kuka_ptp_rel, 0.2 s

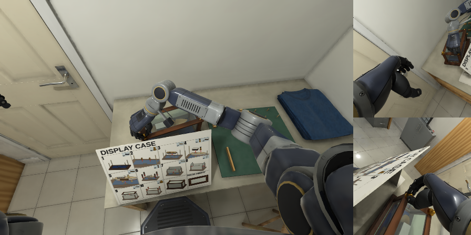R joints 11 52 -71 73 78 -71 -56, 424 82 982, 0 0 -100, -28 96 0, 6, tips 16 37 123, 23 57 124, 6 59 124, -10 41 65, -21 39 59. L joints 95 67 -45 102 99 -94 -28, 377 412 1260, 18 -11 -98, -85 49 -21, 66, tips 15 -6 125, 21 -87 125, 4 -87 125, -12 -88 122, -27 -89 109. Torso joints 729. Base. Head -9 56. Camera 103 -9 1577, 54 -8 -83, -15 -99 0

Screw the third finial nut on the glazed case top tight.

R: PTP_REL {A1 -0.28, A2 -0.53, A3 -0.07, A4 -0.91, A5 -0.21, A6 0.56, A7 -0.80}
R: GRIP(0.0)
R: SET_thumb({thumb_x 1.3, thumb_y 10.8, thumb_z -4.4})
R: SET_index({index_x -1.3, index_y -5.4, index_z -1.7})
R: SET_middle({middle_x -0.4, middle_y -5.0, middle_z -2.7})
R: SET_ring({ring_x 0.0, ring_y 0.0, ring_z -2.3})
R: SET_little({little_x -0.4, little_y 0.0, little_z -2.7})
L: PTP_REL {A1 -0.03, A2 0.01, A3 -0.02, A4 -0.09, A5 -0.02, A6 0.01, A7 -0.05}
